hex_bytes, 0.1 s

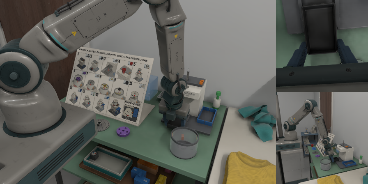R 151 549 738, 13 96 25, 89 0 -46, 59. Base. Camera 582, 0 47 88, 100 0 0

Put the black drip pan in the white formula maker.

81D800807800800800838800800800
